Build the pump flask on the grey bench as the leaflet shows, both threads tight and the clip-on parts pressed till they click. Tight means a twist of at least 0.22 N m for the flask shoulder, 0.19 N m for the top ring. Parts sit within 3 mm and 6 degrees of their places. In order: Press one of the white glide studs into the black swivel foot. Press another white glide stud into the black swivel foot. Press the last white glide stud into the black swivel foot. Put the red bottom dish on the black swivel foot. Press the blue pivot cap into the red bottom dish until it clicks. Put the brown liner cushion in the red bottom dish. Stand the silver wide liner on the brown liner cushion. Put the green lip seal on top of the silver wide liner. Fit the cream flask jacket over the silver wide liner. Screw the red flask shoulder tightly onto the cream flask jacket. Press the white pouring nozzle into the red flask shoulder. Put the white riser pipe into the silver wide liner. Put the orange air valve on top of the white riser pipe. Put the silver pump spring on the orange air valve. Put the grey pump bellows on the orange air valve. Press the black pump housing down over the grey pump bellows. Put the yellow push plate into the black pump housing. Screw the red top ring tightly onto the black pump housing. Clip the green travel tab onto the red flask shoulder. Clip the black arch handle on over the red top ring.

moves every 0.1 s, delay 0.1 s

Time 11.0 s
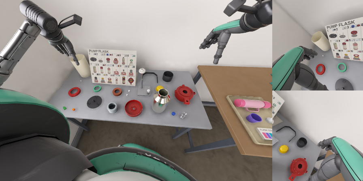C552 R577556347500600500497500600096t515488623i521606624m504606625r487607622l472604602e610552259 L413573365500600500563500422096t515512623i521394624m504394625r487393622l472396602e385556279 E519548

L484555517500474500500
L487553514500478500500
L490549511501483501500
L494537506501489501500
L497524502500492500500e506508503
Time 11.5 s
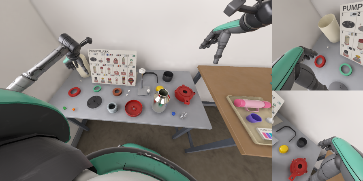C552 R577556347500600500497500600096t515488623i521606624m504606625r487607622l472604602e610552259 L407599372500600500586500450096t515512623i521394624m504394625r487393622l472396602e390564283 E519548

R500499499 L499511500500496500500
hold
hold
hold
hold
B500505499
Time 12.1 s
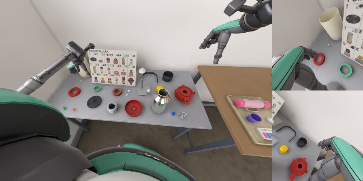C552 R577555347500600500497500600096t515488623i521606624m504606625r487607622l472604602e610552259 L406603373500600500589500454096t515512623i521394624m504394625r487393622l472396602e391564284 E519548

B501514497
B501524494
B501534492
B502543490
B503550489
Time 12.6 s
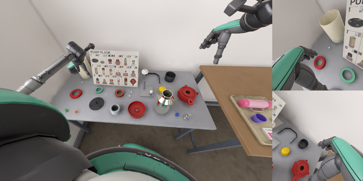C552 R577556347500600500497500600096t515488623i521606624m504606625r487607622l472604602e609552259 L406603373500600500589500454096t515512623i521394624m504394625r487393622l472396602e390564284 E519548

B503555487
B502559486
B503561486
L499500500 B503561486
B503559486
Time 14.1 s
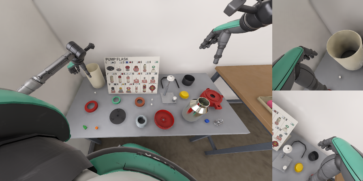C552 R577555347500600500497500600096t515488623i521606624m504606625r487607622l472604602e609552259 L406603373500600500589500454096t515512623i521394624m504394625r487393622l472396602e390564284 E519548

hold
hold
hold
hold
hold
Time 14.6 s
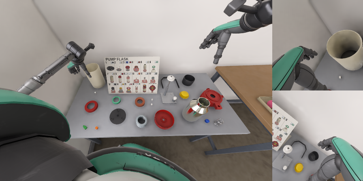C552 R577555347500600500497500600096t515488623i521606624m504606625r487607622l472604602e610552259 L406603373500600500589500454096t515512623i521394624m504394625r487393622l472396602e391564284 E519548

Lr500502501
Li501500500m501500500r500525500l501510505
Li502500500m502500500r501555484l504540505
Li502500500r502558458l507562483
Lr502535447l506550456
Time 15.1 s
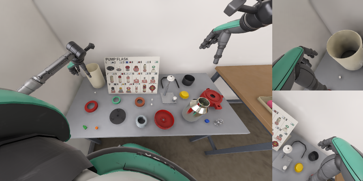C552 R577555347500600500497500600096t515488623i521606624m504606625r487607622l472604602e610552259 L406603373500600500589500454096t515512623i523395624m506394625r489449603l476440605e391564284 E519548

Lr501511464l503522457
Lr501501486l500501478
Lr500500496l500499494
L500501500t500497501i500502501m500503500l500499496
L500506499t500495501i500505501m500502500
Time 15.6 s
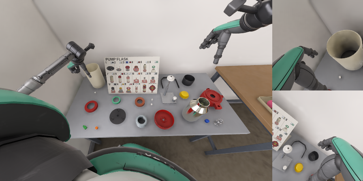C552 R577555347500600500497500600096t515488623i521606624m504606625r487607622l472604602e610552259 L406603373500600500589500454096t515512623i523395624m506395625r490460566l478461562e391564284 E519548

L500513499t500488503i500509503m500506501r500500497l501500497
L500521499t500497500i501505500m500505500r501500500l501500499
L500526499t500495500i501506500m500507500r500500501
L499530499t500493499i500508499m500510500
L500533500t500494501i500501500m500503500r499500500
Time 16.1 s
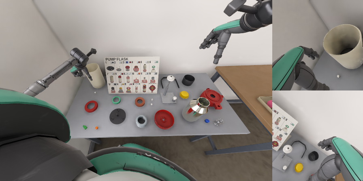C552 R577555347500600500497500600096t515488623i521606624m504606625r487607622l472604602e610552259 L406612372500600500589500454083t515502625i524405626m506403625r490460566l479461559e392567283 E519548

L500537500t500482501i499506501m500509500r500500497l500500498
L500540500t500498500i500503500m500503500r501500500l500500501
L500542499t500496499i500508499m500508500r500500501l500500501
L501543500t500496499i500506499m500511500
L501542500t500493499i500509499m500512499
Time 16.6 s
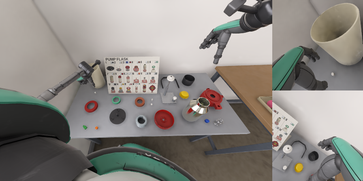C552 R577555347500600500497500600096t515488623i521606624m504606625r487607622l472604602e610552259 L406631372500600500589500454063t515491625i523414626m506413626r490460566l479461560e396573281 E519548

L500539500t500491500i500512500m501512500e510511501
L500529500t500490500i500512500m501511500
L500519499t500490500i500510500m500505500
Lt500497500i500505500m500504500
L500502499t500496500
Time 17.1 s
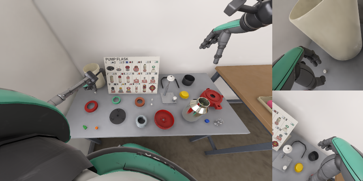C552 R577555347500600500497500600096t515488623i521606624m504606625r487607622l472604602e610552259 L406647372500600500589500454032t515477625i523431625m506430625r490460566l479461560e400579281 E519548

Lt500493498i500503499m500505498r500500499l500500499
L500500500t501485496i499507498m499508497r500500497l501500497
Lt500501500i500499500m500499500r500500501l501500500
L501503500500499500500i501497501l500500501
L503508501t499507502m500497502r500500502
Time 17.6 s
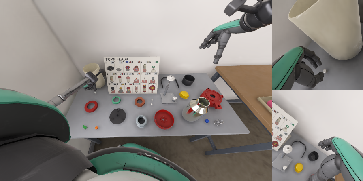C552 R577555347500600500497500600096t515488623i521606624m504606625r487607622l472604602e610552259 L406647372500600500589500454021t516470623i523434625m506434624r490460565l479461559e400579281 E519548

L503514501t500499500i500500501m500501500
L501518501t500493499i499503500m500504499r500500498l501500498
L501519500t500499500i500501500m500501500r500499500l501500500
L500517500r500500501
L500511500r500500501l500500501
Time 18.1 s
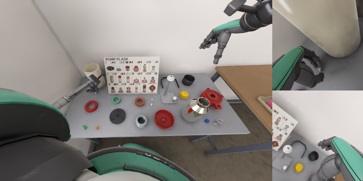C552 R577555347500600500497500600096t515488623i521606624m504606625r487607622l472604602e610552259 L407655373500600500589500455022t515471624i524433625m506434625r490460566l479461559e404582282 E519548

Lm500499500
hold
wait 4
L499499500
hold
hold
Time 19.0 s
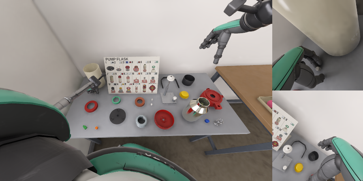C552 R577555347500600500497500600096t515488623i521606624m504606625r487607622l472604602e610552259 L407657373500600500589500454025t515473624i524433625m506433625r490460566l479461560e405583282 E519548

hold
L500501500
L500502500
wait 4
L500502500
hold
L500503499
Lt500501500
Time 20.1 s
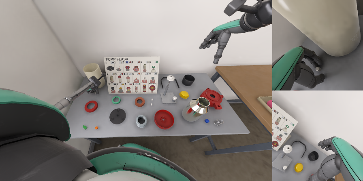C552 R577555347500600500497500600096t515488623i521606624m504606625r487607622l472604602e610552259 L406657373500600501589500455024t515473624i524433625m506433625r490460566l479461560e405583283 E519548

hold
hold
L500500499
L500498499
L500498500
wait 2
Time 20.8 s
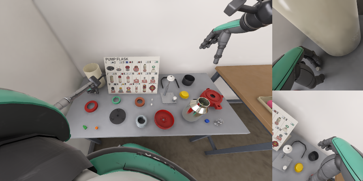C552 R577555347500600500497500600096t515488623i521606624m504606625r487607622l472604602e610552259 L406657373500600500589500455025t515473624i524433625m506433625r490460566l479461560e405583282 E519548

hold
L500499500t500496500i500505500m500504500
hold
Lt500496500i500506500m500505500
Lt500497500i500506500m500505500
Lt500497500i500506500m500505500
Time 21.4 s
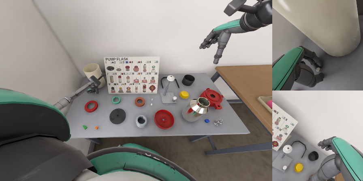C552 R577555347500600500497500600096t515488623i521606624m504606625r487607622l472604602e610552259 L406656373500600500589500455016t515469624i524439626m506438625r490460566l479461560e405583282 E519548

Lt500497500i500506500m500505500
Lt500496500i500506500m500505500
Lt500496500i500506499m500505500
Lt500499500i499502500m500501500
Lt500496498i499502499m500502498r500500499l500500499
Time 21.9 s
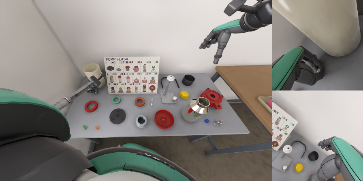C552 R577555347500600500497500600096t515488623i521606624m504606625r487607622l472604602e610552259 L406656373500600500589500455005t515466625i524448626m506444626r490460566l479461560e405583282 E519548

Lt500492497i499503498m500503497r500500497l501500497
Lt500494498i499502499m500503498
Lt500495499r500500497l501500497
Lr500500497
Li500503499r500500497l500500498
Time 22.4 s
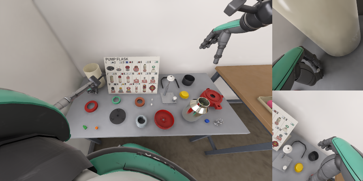C552 R577555347500600500497500600096t515488623i521606624m504606625r487607622l472604602e610552259 L406656373500600500589500454004t515465624i523448625m507444625r490460562l479461556e405583282 E519548

Ll500499498
hold
L500499500i499502499r500499499l500499499
L501494499
L501488499
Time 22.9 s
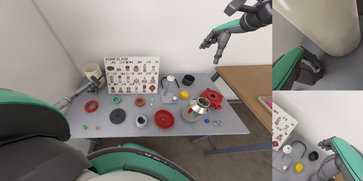C552 R577555347500600500497500600096t515488623i521606624m504606625r487607622l472604602e610552259 L407656373500600500589500454004t515465624i523448625m507444625r490460560l479460554e405583282 E519548

L500484499r500499499
L500485499
L500490500
hold
hold
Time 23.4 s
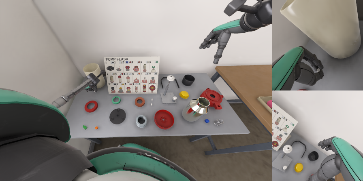C552 R577555347500600500497500600096t515488623i521606624m504606625r487607622l472604602e610552259 L407650373500600500589500454004t515465624i523448625m507444625r490459559l479460554e403581282 E519548

hold
L500497500t500496499i500501500m500503499
L500494499t500499500m500501500
L499491499t500501500i500499500m500499500
L500491500i500500499m500500499
L500491500i500499500m500499500
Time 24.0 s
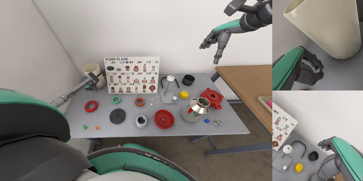C552 R577555347500600500497500600096t515488623i521606624m504606625r487607622l472604602e610552259 L407648372500600500589500454006t515466624i524447625m507443625r490459559l479460554e402580281 E519548

L500492500t500501500i500498500m500498500
Lt500505500i500495500m500495500
Lt500510500i500486500m500490500r500500502l500500502
Lt500507500r500500503l500500503
Lr500500504l500500503
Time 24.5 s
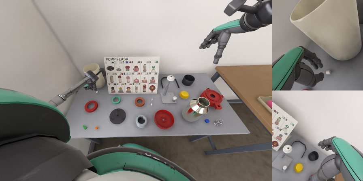C552 R577555347500600500497500600096t515488623i521606624m504606625r487607622l472604602e610552259 L407646372500600500589500455022t515473624i524438625m507435625r490459560l478460555e401579281 E519548

Li500497500
Lr500500502l500500502
Lr500500502
hold
L499497499r500501501l500501501
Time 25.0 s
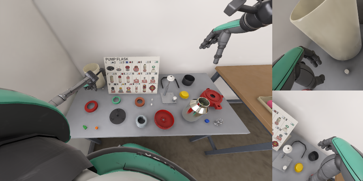C552 R577555347500600500497500600096t515488623i521606624m504606625r487607622l472604602e610552259 L407646372500600500589500455028t515475624i524432625m507432625r490459565l478460558e401579281 E519548

L498494498r500501501
L496494497e493494499
L495496495l501500501
L495500495
L497504497
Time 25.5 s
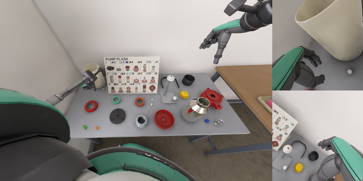C552 R577555347500600500497500600096t515488623i521606624m504606625r487607622l472604602e610552259 L405644371500600500589500455028t515475624i524432625m507432625r490460566l479461559e399577281 E519548

L500506499
hold
hold
hold
L502499501500496500500
L505498503501492499500
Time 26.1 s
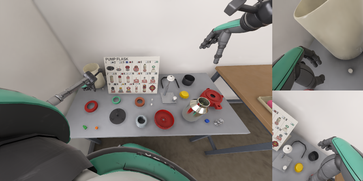C552 R577555347500600500497500600096t515488623i521606624m504606625r487607622l472604602e610552259 L405645371500600500589500455028t515475624i524432625m507432625r490460566l479460560e399578280 E519548

L509497506503484498500
L513496508504478497500
L515495510504474497500
L517495511505473496500
L517495511505473496500
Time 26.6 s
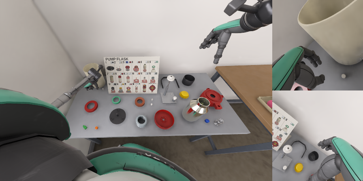C552 R577555347500600500497500600096t515488623i521606624m504606625r487607622l472604602e610552259 L410644374504600506599497486028t515475624i524432625m507432625r490460566l479460560e410584287 E519548

L517495510505473497500
L516494510505472497500
L517496510505472496500
L515500509504475496500
L513504507504479497500
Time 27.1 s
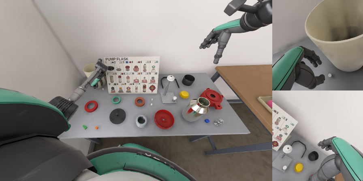C552 R577555347500600500497500600096t515488623i521606624m504606625r487607622l472604602e610552259 L419641380505598518594490533028t515475624i524432625m507432625r490460566l479460560e425585297 E519548

L508509504502487499500
L503511502
L500509500
hold
hold
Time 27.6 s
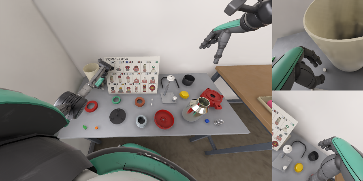C552 R577555347500600500497500600096t515488623i521606624m504606625r487607622l472604602e610552259 L421645382503598521588487546028t515475624i524432625m507432625r490460566l479460560e430584300 E519548

hold
L499504503501500499500
L499510505i500499500
L499515505t500495499i500501500m500502499l500500499
L500518503t500498500m500501500l500501500
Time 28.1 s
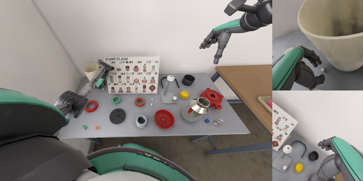C552 R577555347500600500497500600096t515488623i521606624m504606625r487607622l472604602e610552259 L421649383504598522588486546027t515474624i524432625m507433625r490460566l479460560e432583301 E519548

L500517501t500497500i500501500
L500514500t500494499i500503500m499503500r500500498l500500498
L500508500t500499500i500500501m499500500r499500500l500499500
L500503500t500503500m500499500r500500501l500500501
Lt500504501i500499500l500500501
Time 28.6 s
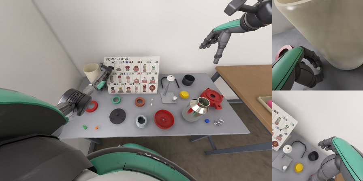C552 R577555347500600500497500600096t515488623i521606624m504606625r487607622l472604602e610552259 L421655384504598522588486546022t515471624i524433626m506434625r490460565l479461559e435583303 E519548

hold
hold
L500501500
L500502500
hold
hold
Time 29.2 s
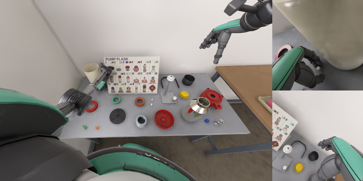C552 R577555347500600500497500600096t515488623i521606624m504606625r487607622l472604602e610552259 L421655384504598522588486546025t515473624i524433625m506433625r490460566l479461560e435583303 E519548

hold
L500501500
L500502500
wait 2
L500499500m500500501
L500497500
hold
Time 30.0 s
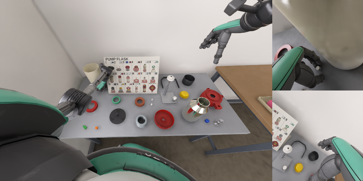C552 R577555347500600500497500600096t515488623i521606624m504606625r487607622l472604602e610552259 L421656384504598522588486546025t515473624i524433625m506433625r490460566l479461560e435583303 E519548

hold
hold
Lt500495500i500505500m500506500
hold
Lt500495500i500505500m500506500
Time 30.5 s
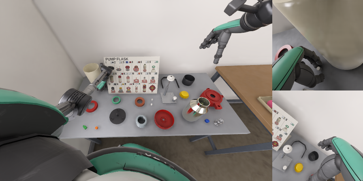C552 R577555347500600500497500600096t515488623i521606624m504606625r487607622l472604602e610552259 L421655384504598522588486546017t515469624i524437625m506437626r490460566l479461560e435583303 E519548

Lt500495500i500505500m500506500
Lt500496500i500505500m500506500
Lt500495500i500506500m500506499
Lt500495500i500506500m500506499
Lt499500500i500506500m500501500
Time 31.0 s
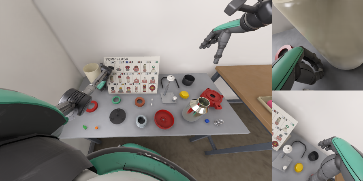C552 R577555347500600500497500600096t515488623i521606624m504606625r487607622l472604602e610552259 L421655384504598522588486546005t515464625i524444626m506445626r490460566l479461560e435583303 E519548

Lt500496499i499502499m500502499
Lt500491497i499502498m500503498r500500498l500500498
Lt501491497r500500497l501500497
hold
Lt501494498m499504498r500500497l501500498
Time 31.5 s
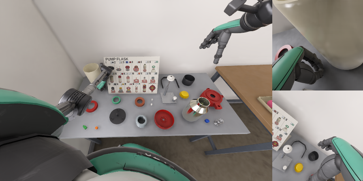C552 R577555347500600500497500600096t515488623i521606624m504606625r487607622l472604602e610552259 L421655384504598522588486546003t515463624i524445625m507445626r491460563l479461557e435583303 E519548

L500499500i499503499r500500497l500500498
L500494499
L500489499t500494498r499499498l500499498
L499485499e490500496
L500485500r500499498
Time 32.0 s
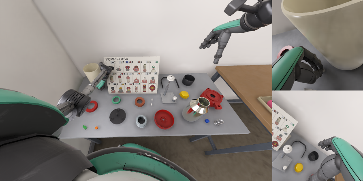C552 R577555347500600500497500600096t515488623i521606624m504606625r487607622l472604602e610552259 L421652384504597522588486546000t516458623i523447624m506448624r490459560l479460554e433583302 E519548

L500490500t499503502i500500501m501500501r500500506l500501506
Lt499500502i500502501m501501501l500501506
Lt500499501i500503500m500501501
Li500502500
Lt501493498i500504499m499504499r500500499l501500499
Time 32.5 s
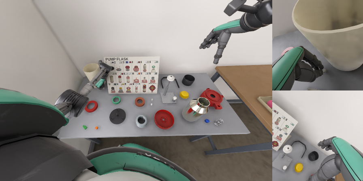C552 R577555347500600500497500600096t515488623i521606624m504606625r487607622l472604602e610552259 L421649384504598522588486546000t515459625i523449626m506449626r490459566l478461560e432583302 E519548

L499498496500501500500t501491497i499505499m500505498r500500497l501500497
L498496490499502499500t501491497i499505498
L497493479498504498500t500493497i499504498m500503498r500500497l501500497
L496488466496506496500t500494498r500500497
L494485454494508495500t500492497r500500497l500500498
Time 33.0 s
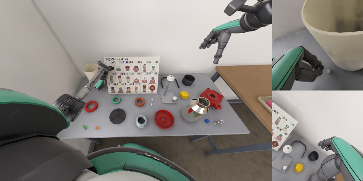C552 R577555347500600500497500600096t515488623i521606624m504606625r487607622l472604602e610552259 L421647378507598520589485543000t515458624i524450625m507450625r490459562l479461556e428585298 E519548

L493482448493509495500t501491497m499504498r500500497l500500498
L494482444493510495500l500500498e462503457
L497483443492510494500r500499497l500499498e464499457
L501485443492510494500l500499498
L505488443492511494500
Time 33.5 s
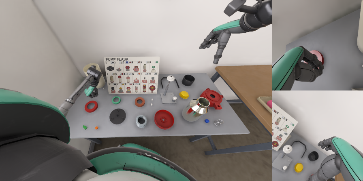C552 R577556347500600500497500600096t515488623i521606624m504606625r487607622l472604602e610552259 L420639349519598506594480529000t515457624i524450625m506450625r490459557l479460552e408589272 E519548

L509490443492511494500r499499499l500499499e476493462
L513493444492511494500l500499499e474486467
L518495445492510494500r500499499l500499499e476483472
L522498446492510494500r500499499e476478478
L526501449491511494500r500499499e475474489
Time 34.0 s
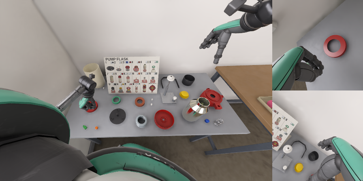C552 R577555347500600500497500600096t515488623i521606624m504606625r487607622l472604602e610552259 L428636321528596490595474514000t515457624i524450625m506450625r490458556l478458551e396583256 E519548

L532505453490513492500e476472502
L539511466489514491500e486480520
L544519487489514492500e501494536
L543524508491512493500e516508544
L540526522492510494500e525516542
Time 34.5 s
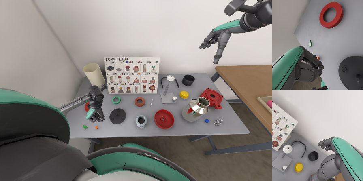C552 R577555347500600500497500600096t515488623i521606624m504606625r487607622l472604602e610552259 L447642308534589468593464498000t515457624i524450625m506450625r490457556l478458551e392577266 E519548

L530525522495507495500e524514532
L516520515498504497500e515509517
L505514505
L500507500
hold
